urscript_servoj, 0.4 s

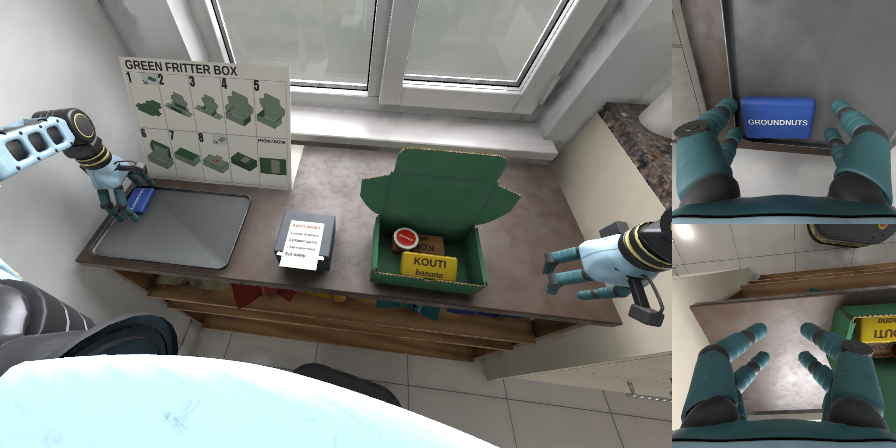R joints 40 75 -41 122 77 -92 -54, 409 -312 872, 9 1 -100, -10 99 0, 34, tips 18 -25 131, 19 25 131, -19 25 131, -19 -25 131. L joints 83 78 -110 53 106 -67 -11, 393 655 769, 0 0 -100, -96 -28 0, 97, tips 18 57 131, 19 -56 131, -19 -57 131, -19 57 131. Torso joints 631. Base. Head 17 56. Camera 120 22 1319, 53 16 -83, 29 -96 0
servoj([0.6930, 1.3046, -0.7114, 2.1375, 1.3444, -1.6095, -0.9492]) # right
rq_move(178) # right
set_thumb([0.018, -0.025, 0.131]) # right
set_index([0.019, 0.025, 0.131]) # right
set_middle([-0.019, 0.025, 0.131]) # right
set_ring([-0.019, -0.025, 0.131]) # right
servoj([1.4430, 1.3580, -1.9233, 0.9233, 1.8530, -1.1719, -0.1982]) # left
rq_move(34) # left
set_thumb([0.018, 0.057, 0.131]) # left
set_index([0.019, -0.056, 0.131]) # left
set_middle([-0.019, -0.057, 0.131]) # left
set_ring([-0.019, 0.057, 0.131]) # left
set_torso([0.631])
set_base([0.000, 0.000, 0.0000])
set_head([0.2989, 0.9791])

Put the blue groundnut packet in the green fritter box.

servoj([0.6936, 1.3032, -0.7118, 2.1361, 1.3437, -1.6102, -0.9496]) # right
servoj([1.4686, 1.4375, -1.9351, 1.1072, 1.6850, -1.1489, -0.0455]) # left
set_index([0.019, -0.057, 0.131]) # left
set_base([0.000, 0.000, -0.0001])
